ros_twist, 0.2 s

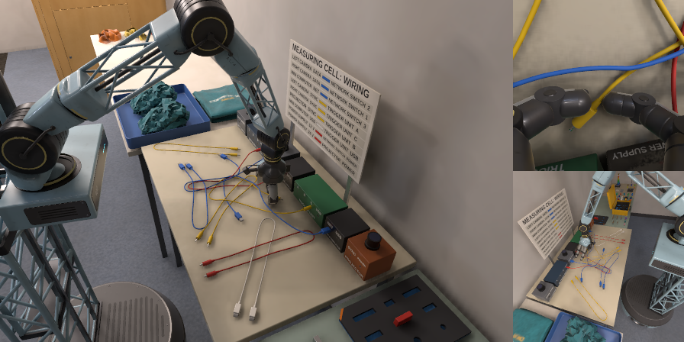R 703 119 5, 1 5 -100, 11 99 5, 10, tips 0 -19 157, 30 118 162, 0 14 158, -30 121 160. Base. Camera 413 -843 909, 19 76 -62, 97 -23 1

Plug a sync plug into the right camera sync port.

twist: {linear: {x: 0.000, y: 0.000, z: 0.000}, angular: {x: 0.00, y: 0.00, z: 0.00}}
gripper: {position: 0.007}
thumb: {thumb_x: 0.000, thumb_y: 0.011, thumb_z: -0.009}
index: {index_x: 0.000, index_y: -0.017, index_z: 0.013}
middle: {middle_x: 0.000, middle_y: -0.025, middle_z: -0.012}
ring: {ring_x: 0.000, ring_y: -0.014, ring_z: 0.009}
cmd_vel: {linear: {x: 0.000, y: 0.000}, angular: {z: 0.00}}
